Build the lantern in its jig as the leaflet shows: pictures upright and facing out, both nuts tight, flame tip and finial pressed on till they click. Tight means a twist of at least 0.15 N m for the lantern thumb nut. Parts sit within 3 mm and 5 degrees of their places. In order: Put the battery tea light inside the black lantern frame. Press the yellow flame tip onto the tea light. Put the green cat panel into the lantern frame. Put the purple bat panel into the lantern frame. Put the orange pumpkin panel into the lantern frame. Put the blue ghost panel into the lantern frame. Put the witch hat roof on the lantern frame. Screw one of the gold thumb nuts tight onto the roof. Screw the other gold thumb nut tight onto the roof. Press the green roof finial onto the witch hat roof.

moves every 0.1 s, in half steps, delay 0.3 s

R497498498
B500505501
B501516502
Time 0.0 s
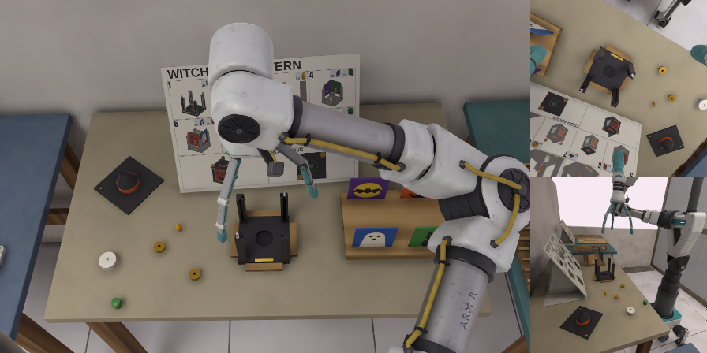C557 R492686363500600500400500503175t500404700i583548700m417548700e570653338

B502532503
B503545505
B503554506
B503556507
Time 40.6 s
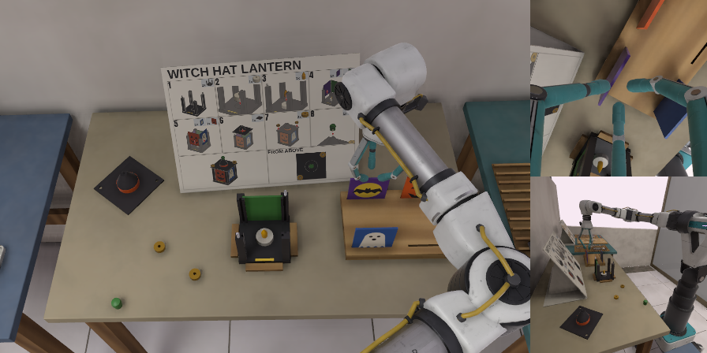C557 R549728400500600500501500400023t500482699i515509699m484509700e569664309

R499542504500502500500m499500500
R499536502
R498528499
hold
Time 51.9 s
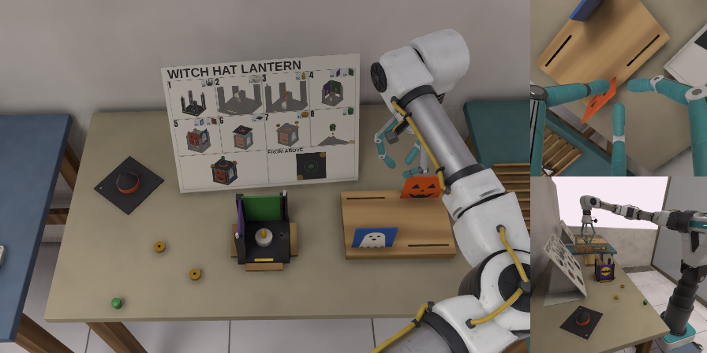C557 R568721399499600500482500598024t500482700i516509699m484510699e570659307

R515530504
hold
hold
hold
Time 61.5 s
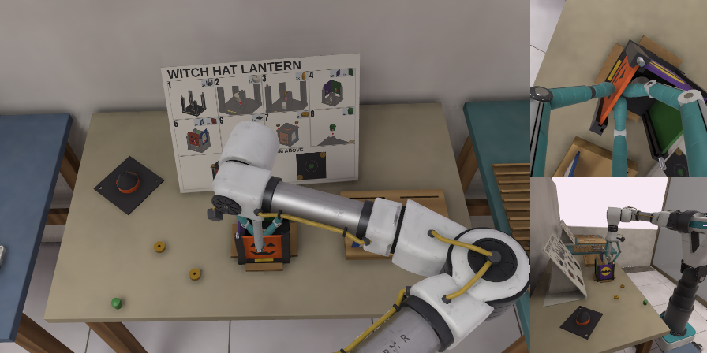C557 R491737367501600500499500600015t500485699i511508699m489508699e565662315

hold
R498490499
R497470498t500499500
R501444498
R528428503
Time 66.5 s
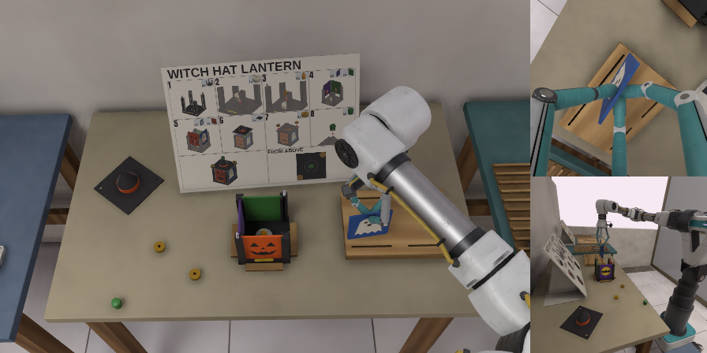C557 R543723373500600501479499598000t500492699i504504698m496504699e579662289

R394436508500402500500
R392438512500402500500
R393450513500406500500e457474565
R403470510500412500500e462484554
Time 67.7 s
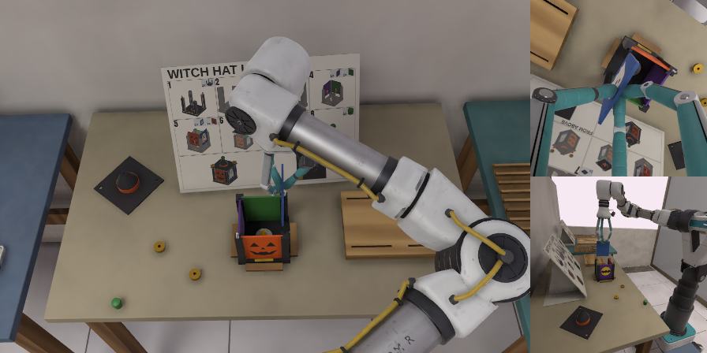C557 R502707379500600500400500499000t500492699i504504698m496503699e564654315

R500524503492498497500
hold
hold
hold
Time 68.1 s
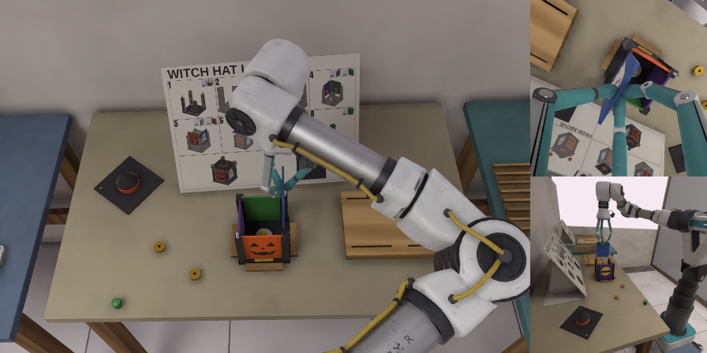C557 R503710379501600497400501498000t500492699i504504698m496503699e563655316

R498498496
R498498496498498499500
R496500495
R498502496t500520492m521483488
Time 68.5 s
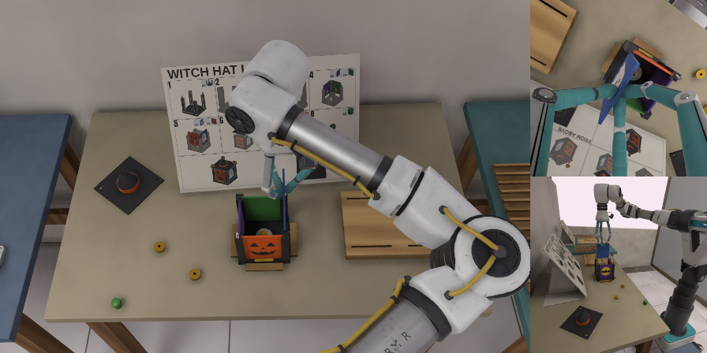C557 R503711379501600496400501498000t500492699i504504698m496503699e563655317

R498506496
R498506496
R497506498
R497506500
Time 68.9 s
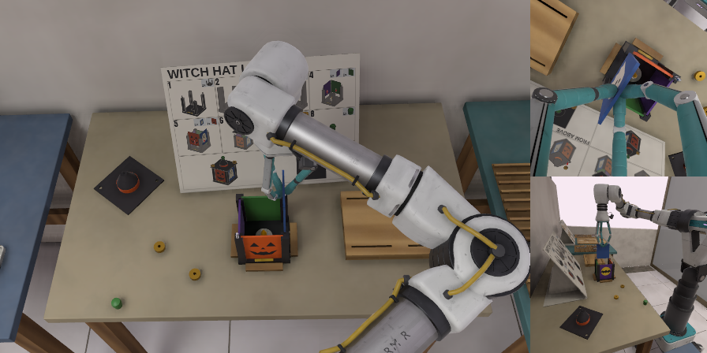C557 R503712379502600495400501497000t500492699i504504698m496503699e563656317

R498506499
R498506499
R497496498
hold
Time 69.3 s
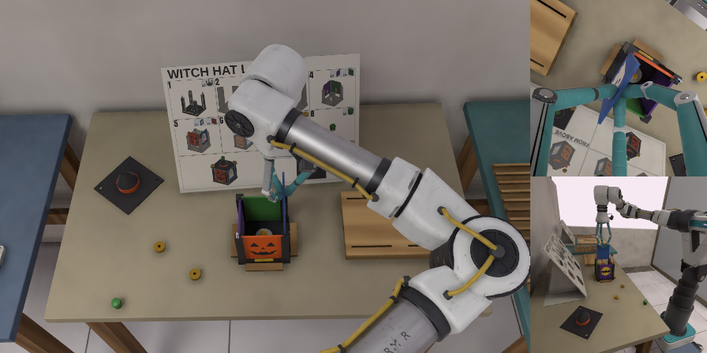C557 R503713379502600495400501497000t500492699i504504698m496503699e563656317

hold
hold
R500498497
hold
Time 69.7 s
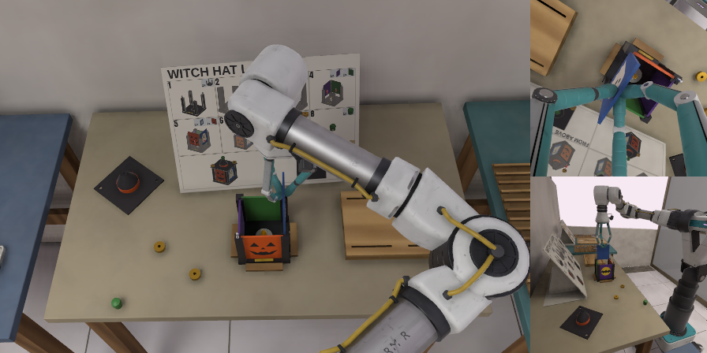C557 R502713379502600495400501497000t500492699i504504698m496503699e563656317

R498496499
R497488498
R497482498
R497482498
hold
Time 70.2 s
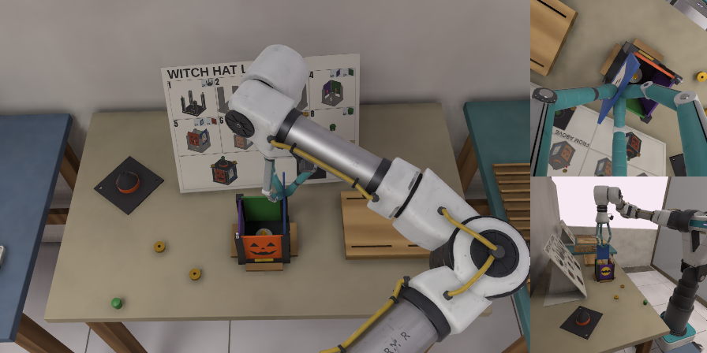C557 R503713379502600495400501497000t500492699i504504698m496503699e563656317

hold
hold
R498496496503500500500
R497496498504498501500
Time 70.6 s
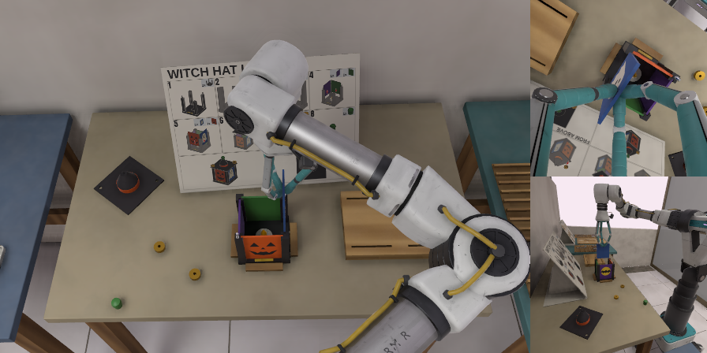C557 R503711379502600495400501497000t500492699i504504698m496503699e563656317

hold
hold
hold
hold
hold
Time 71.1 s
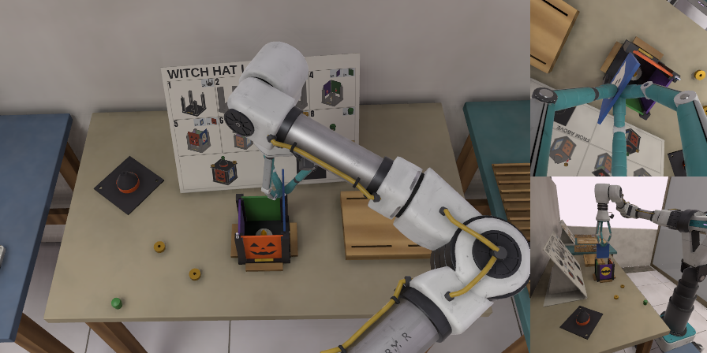C557 R502710379501600497400501496000t500492699i504504698m496503699e563656316

R498500499m520482489
R498504499
R498506499
R497506498
R498506496
R498508496
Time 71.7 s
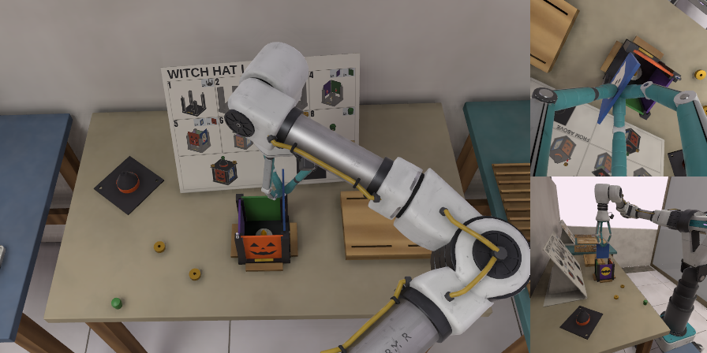C557 R502711379501600497400501496000t500492699i504504698m496503699e563656316

R497508498
R497508498
R497496498
hold
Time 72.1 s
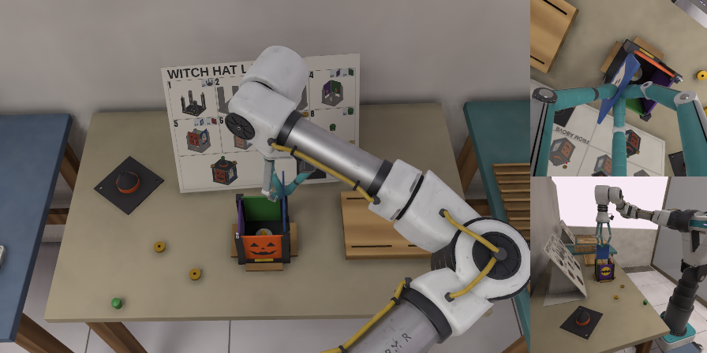C557 R502713379501600497400501496000t500492699i504504698m496503699e564657316

hold
hold
hold
hold
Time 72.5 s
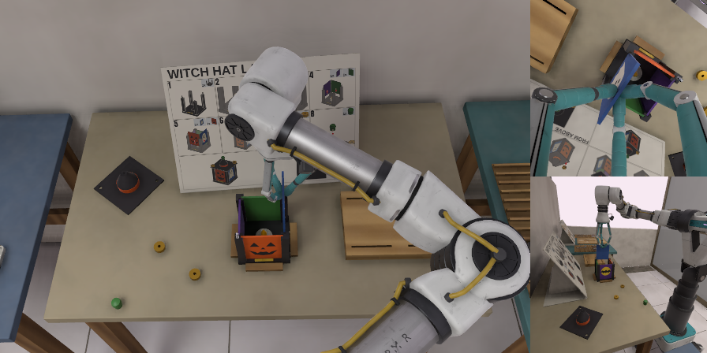C557 R502713379501600497400501496000t500492699i504504698m496503699e564657316

R497490498
R497482498
R496482499
hold
hold
